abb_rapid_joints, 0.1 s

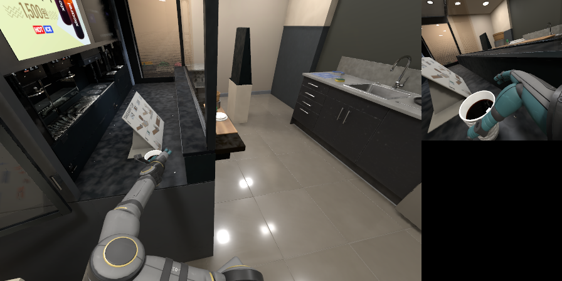R joints 121 -64 106 98 138 2 -5, 675 -19 138, 87 15 -47, 21 -97 9, 81, tips 13 -20 99, 18 98 99, 4 98 100. Torso joints 541. Base. Camera 14 111 652, 69 -46 -56, -55 -83 0
MoveAbsJ [121.5,-64.5,106.0,98.1,137.9,2.4,-4.8], vmax, fine, tool0;
g_MoveTo 80.6;
Set_thumb [12.9,-20.0,98.8];
Set_index [17.7,97.8,99.2];
Set_middle [3.8,98.4,100.1];
Set_torso [541.2];
Set_base [0.0,0.0,0.0];

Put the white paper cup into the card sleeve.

MoveAbsJ [122.1,-65.5,106.2,97.4,138.3,2.6,-4.5], vmax, fine, tool0;
Set_thumb [12.8,-20.0,98.8];
Set_index [17.4,97.6,99.0];
Set_base [0.0,0.3,0.0];
